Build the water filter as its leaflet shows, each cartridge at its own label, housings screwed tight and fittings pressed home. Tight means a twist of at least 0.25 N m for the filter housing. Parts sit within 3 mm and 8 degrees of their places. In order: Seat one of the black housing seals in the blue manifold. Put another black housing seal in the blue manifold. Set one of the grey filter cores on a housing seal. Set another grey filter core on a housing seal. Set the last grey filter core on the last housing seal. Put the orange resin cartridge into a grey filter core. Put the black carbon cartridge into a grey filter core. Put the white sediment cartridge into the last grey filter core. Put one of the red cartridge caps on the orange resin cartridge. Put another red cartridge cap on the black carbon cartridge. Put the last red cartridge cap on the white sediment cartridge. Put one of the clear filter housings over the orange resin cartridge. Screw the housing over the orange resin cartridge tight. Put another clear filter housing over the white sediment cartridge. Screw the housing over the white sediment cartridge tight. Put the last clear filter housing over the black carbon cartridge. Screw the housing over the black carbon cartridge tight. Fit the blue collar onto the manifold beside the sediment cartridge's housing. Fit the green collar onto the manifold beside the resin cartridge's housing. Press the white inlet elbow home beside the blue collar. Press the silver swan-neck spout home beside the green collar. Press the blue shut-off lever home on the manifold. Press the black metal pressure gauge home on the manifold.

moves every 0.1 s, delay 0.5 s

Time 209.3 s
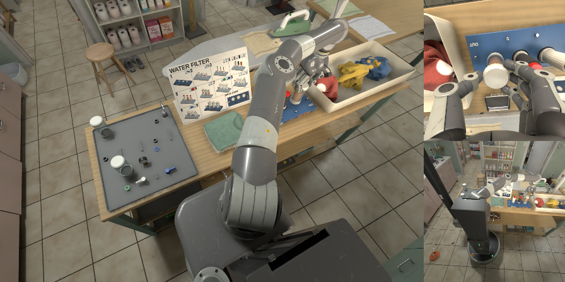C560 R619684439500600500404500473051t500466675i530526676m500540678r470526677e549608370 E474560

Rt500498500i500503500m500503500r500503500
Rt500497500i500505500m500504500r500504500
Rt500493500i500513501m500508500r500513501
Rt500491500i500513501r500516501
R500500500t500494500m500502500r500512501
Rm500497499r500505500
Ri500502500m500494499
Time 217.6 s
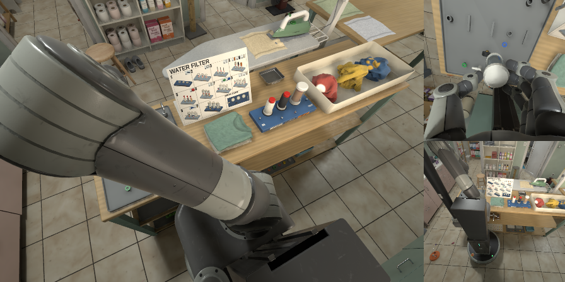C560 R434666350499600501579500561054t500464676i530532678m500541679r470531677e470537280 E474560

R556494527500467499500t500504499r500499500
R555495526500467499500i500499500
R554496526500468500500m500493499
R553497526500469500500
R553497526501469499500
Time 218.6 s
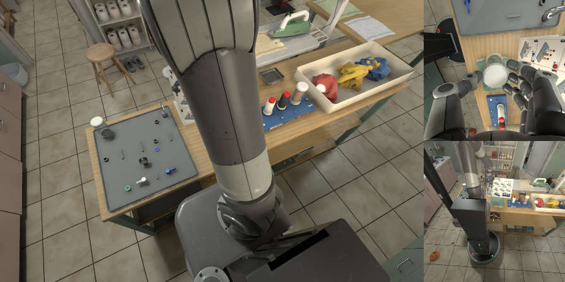C560 R495658379499600499466500594054t500463676i530533678m500541679r470531678e499527303 E474560

R556498527501467499500e521511528
R556498527500466499500e523512528
R556499527500466500500e526514528
R556499527501467500500t500504499m500495499e529515526
R556498526501467500500e531516524
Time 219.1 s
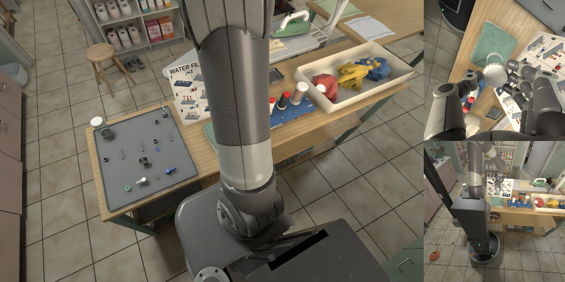C560 R525657394499600499418500557054t500463676i530533678m500541679r470532678e507531316 E474560

R551498524501469500500e530517522
R544498521501474499500
R531500515501481499500
R518502508501489499500
R508502504501495500500e512503501
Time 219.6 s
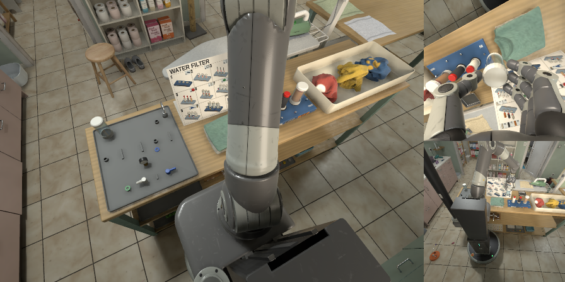C560 R556657409500600499400500496054t500463676i530534678m500540679r470532678e520538332 E474560

R503500502501498500500e510500499
Re505499499
hold
R498500500500500500500
hold
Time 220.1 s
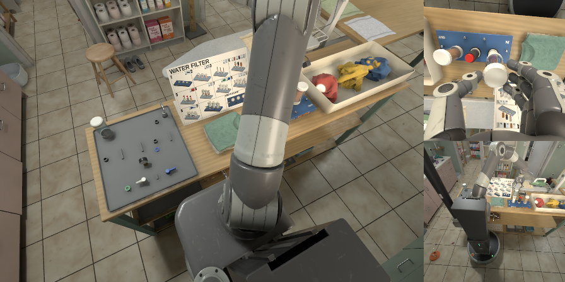C560 R577657419501600499411500455054t500463676i530534678m500540678r470532678e533546341 E474560

hold
R501503500500500501500
R500507500500500502500e510502500
R500510500e511502500
R501512500e508503501
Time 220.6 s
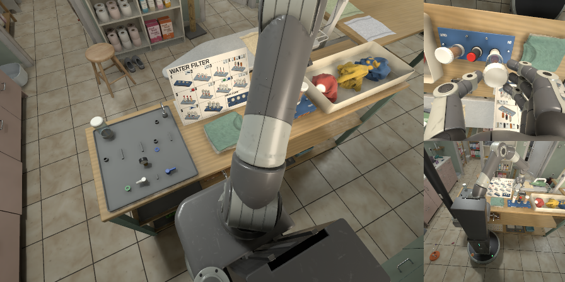C560 R578657419500600500412500453054t500463676i530534678m500540678r470532678e536546341 E474560

R500521500
R499530500e509509508
R500536500e513511509
R501536499
R500529499
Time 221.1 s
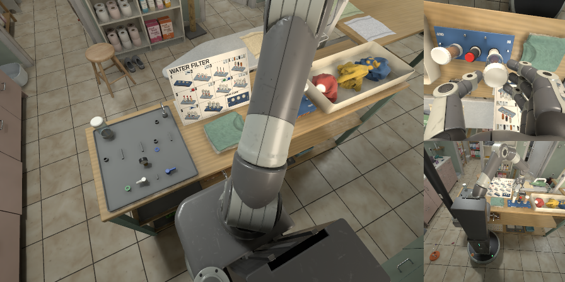C560 R577659419499600499412499453054t500463676i530534678m500541678r470532678e539547341 E474560

R499520500
R499513500
R500509500
hold
R499502499m500494499
